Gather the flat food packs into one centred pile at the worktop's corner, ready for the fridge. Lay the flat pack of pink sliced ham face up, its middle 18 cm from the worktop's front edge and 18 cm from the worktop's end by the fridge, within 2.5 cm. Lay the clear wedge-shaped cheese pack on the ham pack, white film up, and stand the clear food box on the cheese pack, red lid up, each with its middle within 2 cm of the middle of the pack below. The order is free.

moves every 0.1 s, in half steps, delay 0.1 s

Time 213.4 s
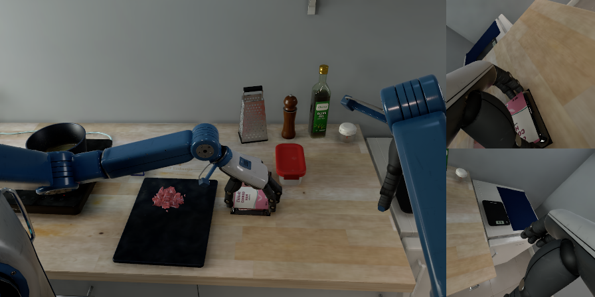C536 R589641409500600500576500565136t521485675i530648677m506649678r482650673l460647646e553615282 L511722479501599515400500508111t521497677i533364679m509367678r485440580l469441572e372677471

L498498398
L503498402
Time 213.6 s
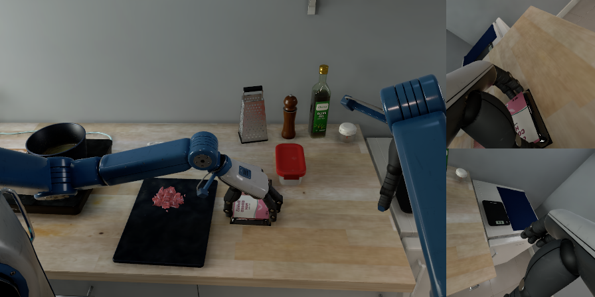C536 R589641409500600500576500565136t521485675i530648677m506649678r482650673l460647646e553615282 L511722469501599514400500509110t521497677i533364679m509367678r486439579l469441572e372680469

L510496404
L522498405
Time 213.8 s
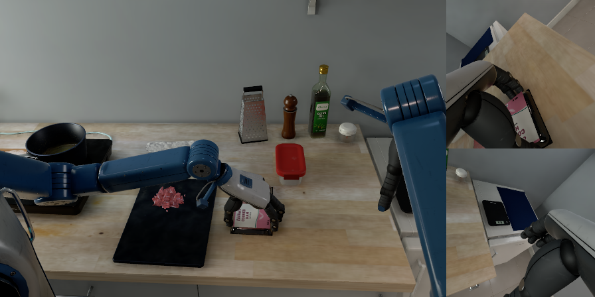C536 R589641409500600500576500565136t521485675i530648677m506649678r482650673l460647646e553615282 L512722459501599514400500508110t521497677i533364679m509367678r486439579l469441572e373683466

L541498416
L562498430500498500500
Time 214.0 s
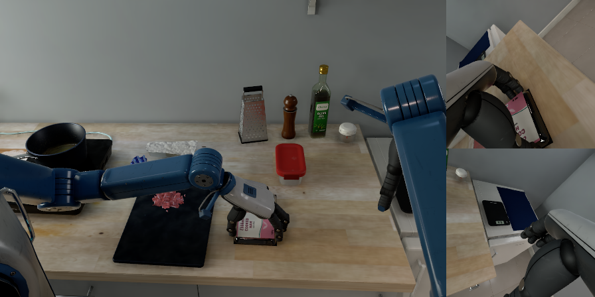C536 R589641409500600500576500565136t521485675i530648677m506649678r482650673l460647646e553615282 L516722448501599514400500508110t521497677i533364679m509367678r486439579l469441572e379686460

L577498449
L585498463
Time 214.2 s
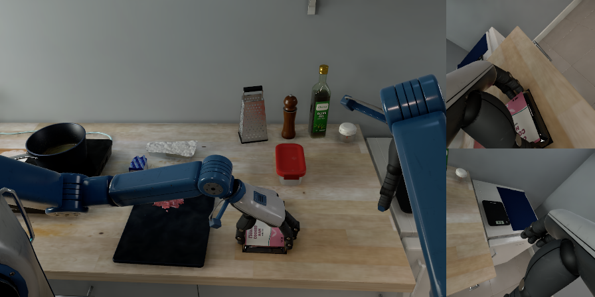C536 R589641409500600500576500565136t521485675i530648677m506649678r482650673l460647646e553615283 L524722442501599514400499507110t522497677i533364679m509368678r486439579l469441572e387686456

L593500477
L599500484
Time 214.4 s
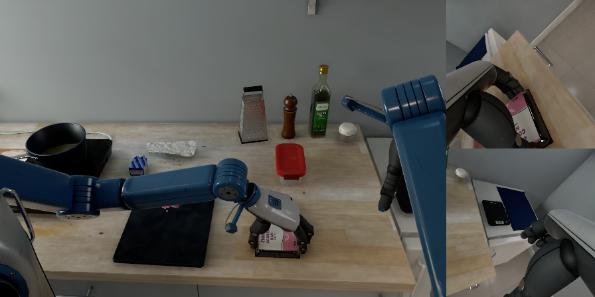C536 R589641409500600500576500565136t521485675i530648677m506649678r482650673l460647646e553615283 L533722439500599514400499507110t522497677i533364679m508368678r486439579l469441572e397685453

L600500492
L598502493500498497500
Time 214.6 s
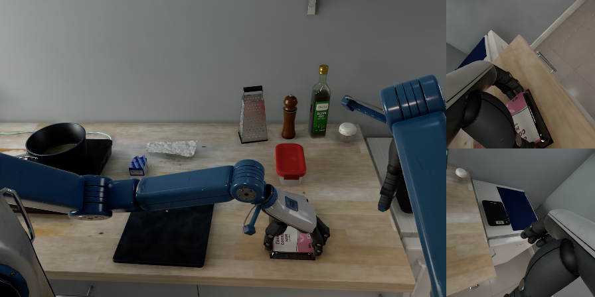C536 R589641409500600500576500565136t521485675i530648677m506649678r482650673l460647646e553615283 L544722438500599514400499507110t522498677i533364679m508368678r486439579l469441572e407682450

L598502496
L593502497
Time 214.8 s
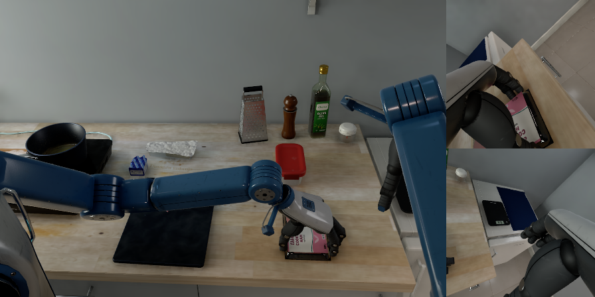C536 R589641409500600500576500565136t521485675i530648677m506649678r482650673l460647646e553615283 L554722437500599514400499506110t522498677i533364679m508368678r486439579l469441572e416678446

L588504496
L576506497e574454471
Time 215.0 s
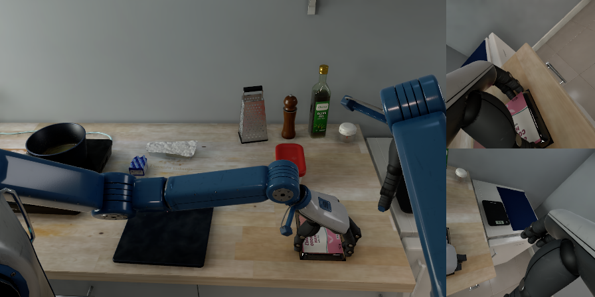C536 R589641409500600500576500565136t521485675i530648677m506649678r482650673l460647646e553615283 L564722437500599514400499506110t522498677i533364679m508368678r486439579l469441572e425674442

L557504499e557452489
L535504503e538460504
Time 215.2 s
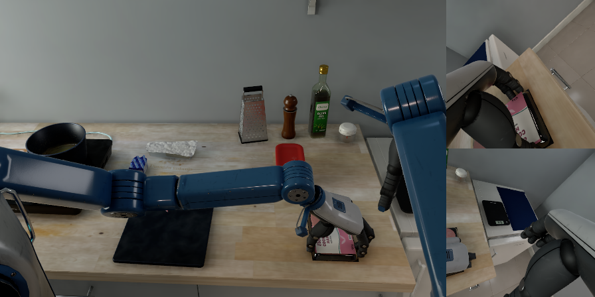C536 R589641409500600500576500565136t521485675i530648677m506649678r482650673l460647646e553615283 L571722436499599514400499507110t522498677i533365679m508369678r486439579l469441572e431669441

L515504503e519478505
hold
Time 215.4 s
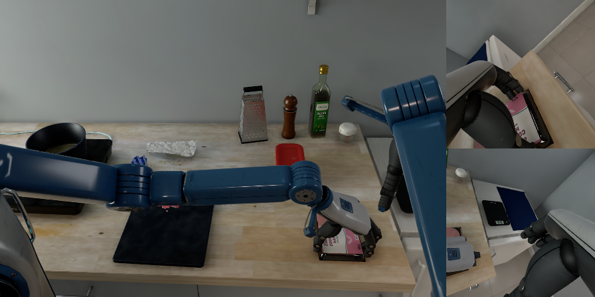C536 R589641409500600500576500565136t521485675i530648677m506649678r482650673l460647646e553615283 L573722436500599515400499506110t522498677i533365679m508369678r486439579l469441572e433666442

hold
hold
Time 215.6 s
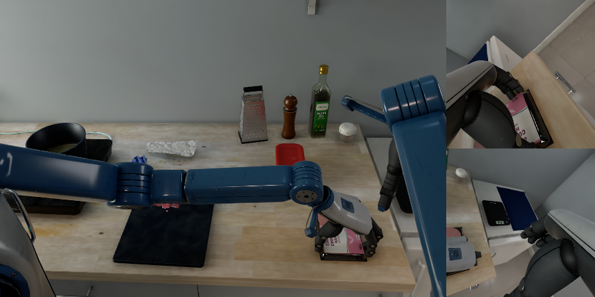C536 R589641409500600500576500565136t521485675i530648677m506649678r482650673l460647646e553615283 L573722436500599515400500506110t522498677i533365679m508369678r486439579l469441572e433666442

L494502502t499491500m501506500
Lt500496500m500503500
L494500502t500501500i500499500m499500500
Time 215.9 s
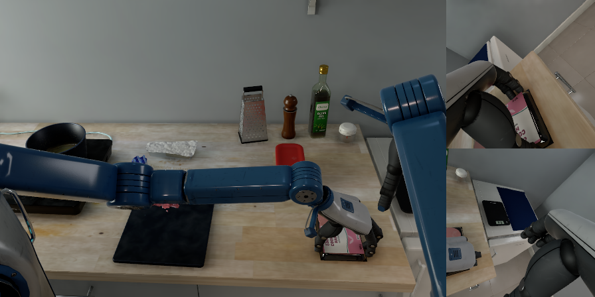C536 R589641409500600500576500565136t521485675i530648677m506649678r482650673l460647646e553615283 L573722436501599515400500506110t521498677i533365679m509368678r486439579l469441572e432666442

L494494502m500499500
L494478502t500501500
